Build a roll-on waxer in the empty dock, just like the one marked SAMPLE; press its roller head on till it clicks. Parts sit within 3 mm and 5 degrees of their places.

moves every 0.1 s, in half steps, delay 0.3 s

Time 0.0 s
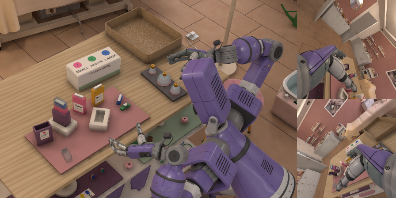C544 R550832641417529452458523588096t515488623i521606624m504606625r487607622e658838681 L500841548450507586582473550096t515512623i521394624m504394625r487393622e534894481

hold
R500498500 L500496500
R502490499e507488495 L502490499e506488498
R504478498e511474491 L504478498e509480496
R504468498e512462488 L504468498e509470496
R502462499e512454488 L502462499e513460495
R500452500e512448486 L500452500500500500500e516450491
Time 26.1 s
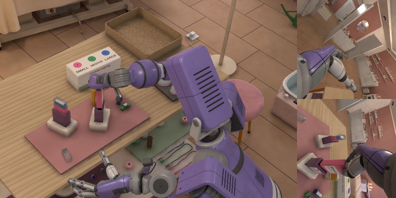C544 R469866634504580560400500506009t515530624i517563625m506545563r490543556e556840639 L475779459429507570567473570096t515512623i521394624m504394625r487393622e541827399

R501516498505506507500
R501522498505506507500
R500524500503502503500
R500544500
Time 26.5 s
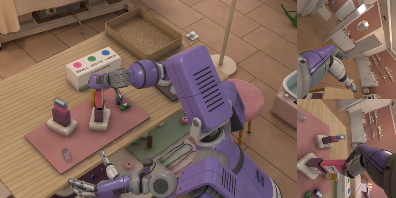C544 R469867634504579561400499508009t515530624i517563625m506545563r490543556e556841638 L475779459429507570567473570096t515512623i521394624m504394625r487393622e541827399

R500560500
R501570498
R500568500e505518497
R500556500e504512498
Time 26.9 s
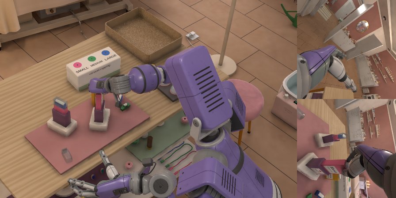C544 R469874634503578562400497509009t515530624i517563625m506545563r490543556e557844638 L475779459429507570567473570096t515512623i521394624m504394625r487393622e541827399

R500538500
R500520500
hold
hold
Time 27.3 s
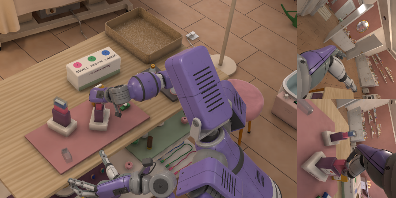C544 R469888634503578562400497509009t515530624i517563625m506545563r490543556e558847637 L475779459429507570567473570096t515512623i521394624m504394625r487393622e541827399

hold
Rt502510497i501489497
R501500498t501500500i500499500
R500498500t500499500i500501500
R500492500t500499500i500502500
R500472500t500498500i500502500
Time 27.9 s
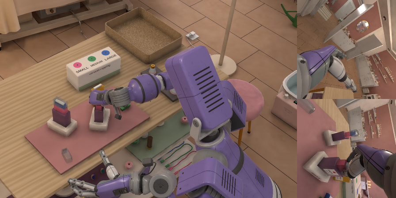C544 R469889634503578562400497509010t515529624i516564626m506545563r490543556e558847637 L475779459429507570567473570096t515512623i521394624m504394625r487393622e541827399

R503450503496500502500t500498500i500502500
R520444535480502502500t500492500i500508500m500499504r500499504
R538452572460504500500t500489500i499510500m500500506r500498506
R552490599445504503500t500491500m500500506r500498508
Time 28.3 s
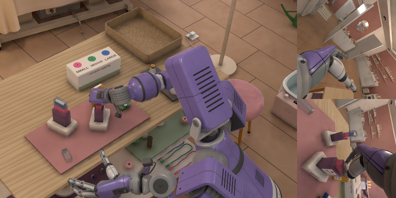C544 R469883634503579562400497509014t515527624i516567626m506545563r490543556e558846638 L475779459429507570567473570096t515512623i521394624m504394625r487393622e541827399

R557530606435504505500i499504500m500500506
R555558605434504507500m500499505r500500504
R550570598437506506500r500500502
R546580594439506506500
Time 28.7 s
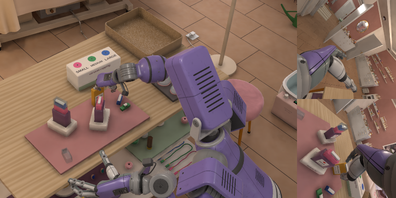C544 R480883653502597525401499512029t515517624i515577626m506544572r490540564e575835644 L475778459429507570567473570096t515512623i521394624m504394625r487393622e541827399

R544582587444506507500
R532568561458504509500
R520548535476502506500
R508526515490502502500
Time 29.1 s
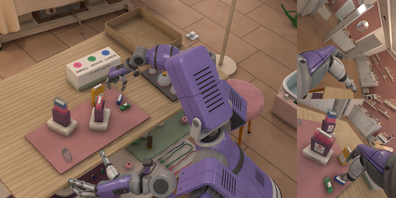C544 R489899670498599484401501516029t515516624i515577626m506543574r490540566e580836645 L475779459429507570567473570096t515512623i521394624m504394625r487393622e541827399

R503512505
R500504500497500500500
R500502500
R500500500500500500500
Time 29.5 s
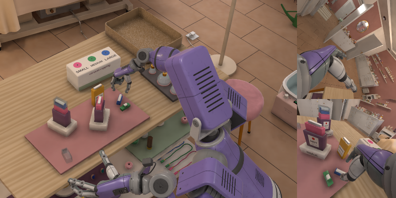C544 R490904673496597477401500517029t515516624i515577626m506543574r490540566e577841643 L475779459429507570567473570096t515512623i521394624m504394625r487393622e541827399

hold
hold
R500520497t500502500i500499500
R498540496500502500500t500503500i500497500e493510496
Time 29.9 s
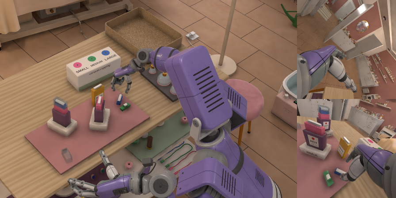C544 R490904672496597476401500517029t515516624i515577626m506543574r490540566e577841643 L475779459429507570567473570096t515512623i521394624m504394625r487393622e541827399

R500556494t500504499i500495499
R500554497t501512498i501487498m500500498r500500498
R500548497t500504500i500495500m500500501r500500501
R500538500t500502501i500497501r500500501
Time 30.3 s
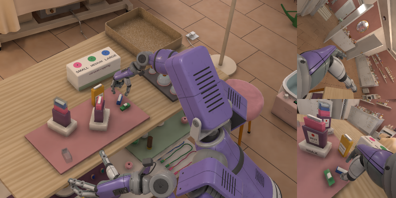C544 R490912672496597476402500518023t515520624i515573625m506543574r490540566e575843643 L475779459429507570567473570096t515512623i521394624m504394625r487393622e541827399

R500520500t499500501i499498501
Rt500503500i500495500
R500500500t500504500i500494500
Rt500504500i500494500
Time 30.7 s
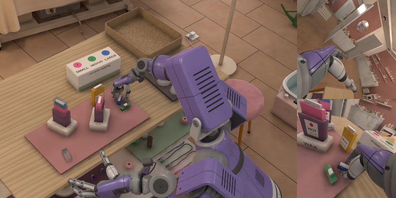C544 R490918672496597476402500518016t515524624i515568626m506543574r490540566e573848641 L475779459429507570567473570096t515512623i521394624m504394625r487393622e541827399

Rt500504500i501494500
Rt500504500i501494500
Rt500504499i501494498m500500499
Rt501516495i502483493m500500497r500500498
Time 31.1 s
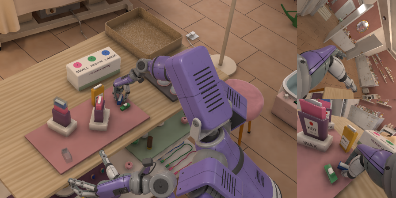C544 R490918672496597476402500518008t515528624i516561626m506543575r490540566e573848641 L475779459429507570567473570096t515512623i521394624m504394625r487393622e541827399

Rt503527490i505474487r500500497
Rt504531488i506472486m500500497r500500497
R499496502t504531487i506472486m500500497r500500497
R496478502m500500497r500500497
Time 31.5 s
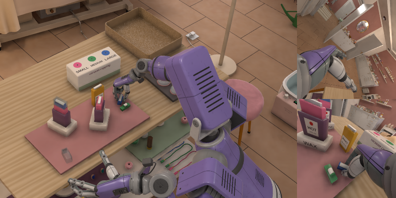C544 R490918672496597476402500518006t515529624i516558625m506543572r490540564e573848641 L475779459429507570567473570096t515512623i521394624m504394625r487393622e541827399

R492456501m500500497r500500497
R485430490m500500497r500501497
R478412473500498500500
R471406454500494500500t504529488i506471486m500500497r500501497
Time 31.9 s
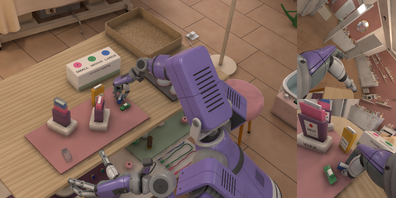C544 R489914672496597477402500518006t515530624i516558625m507544569r490540561e574846642 L475779459429507570567473570096t515512623i521394624m504394625r487393622e541827399

R464408438500492500500
R460412429500492500500m500500497r500501498
R462414428500492500500
R460416427497492500500
